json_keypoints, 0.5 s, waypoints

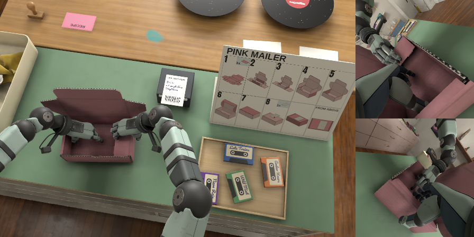R 592 -96 47, 1 13 -99, 3 99 13, 57, tips 13 5 104, 17 74 105, 4 74 105, -10 75 102. L 591 41 13, 1 -2 -100, -2 100 -2, 53, tips 16 7 103, 13 -81 106, 5 -37 62, -8 -33 56. Base. Camera 224 -263 1100, 38 0 -92, 1 -100 1
{"right": {"points": [590.8, -111.6, 166.3, 590.2, -134.2, 42.4, 592.9, -58.1, 52.3], "thumb": [12.6, 4.7, 104.5], "index": [17.3, 74.1, 105.2], "middle": [3.6, 74.0, 104.5], "ring": [-10.3, 75.1, 102.2]}, "left": {"points": [589.7, 42.9, 132.8, 590.3, 77.5, 12.2, 591.9, 4.1, 13.5], "thumb": [16.0, 7.2, 102.6], "index": [12.9, -81.2, 105.7], "middle": [5.1, -36.6, 62.5], "ring": [-8.1, -33.3, 55.7]}, "base": [0.0, 0.0, 0.000]}

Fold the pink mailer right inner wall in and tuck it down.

{"right": {"points": [591.8, -116.4, 155.2, 590.9, -139.2, 31.3, 593.6, -63.1, 41.0], "thumb": [12.5, 5.0, 104.4], "index": [18.2, 74.4, 105.1], "middle": [2.7, 74.3, 105.2], "ring": [-10.4, 74.9, 102.2]}, "left": {"points": [590.0, 42.7, 118.3, 589.2, 77.8, -1.8, 590.6, 7.2, -1.7], "thumb": [11.2, 5.2, 102.7], "index": [14.1, -77.8, 106.5], "middle": [5.0, -36.9, 63.3], "ring": [-8.1, -33.3, 55.6]}, "base": [0.0, 0.1, 0.000]}
